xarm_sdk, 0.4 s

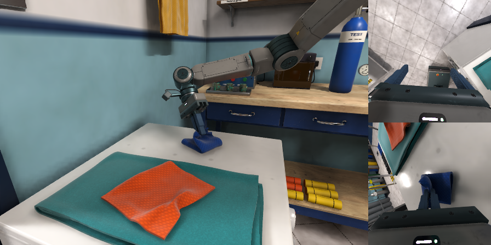R 487 -516 897, -2 62 -78, 22 -76 -61, 5. L 725 239 1109, 0 0 -100, 0 -100 0, 110. Camera 787 48 1167, -37 -86 -34, -92 40 -2
right.set_servo_cartesian([486.6, -515.6, 896.9, -141.9, -7.0, 10.8])
right.set_gripper_position(38)
left.set_servo_cartesian([725.4, 238.6, 1108.7, -179.9, 0.0, 0.0])
left.set_gripper_position(850)

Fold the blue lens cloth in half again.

right.set_servo_cartesian([490.2, -529.4, 888.7, -144.1, -6.9, 11.1])
right.set_gripper_position(2)
left.set_servo_cartesian([724.9, 239.2, 1108.9, -179.9, -0.1, 0.0])
